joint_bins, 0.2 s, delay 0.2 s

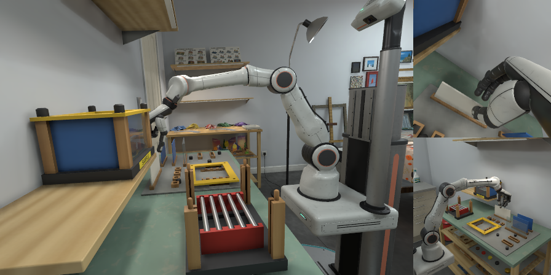R joints 8 22 73 -9 56 -25, 769 -61 149, 0 0 -100, 100 -1 0, 22, tips 21 45 176, 34 88 178, 9 88 178, -14 57 93, -30 56 84. Torso joints 356. Base. Camera 599 813 342, -7 -98 -18, -100 8 -5

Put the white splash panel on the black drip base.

128 128 130 129 125 129 42 128 128 128 128 128 128 128 128 128 128 128 128 128 128 128 128 128 128 128
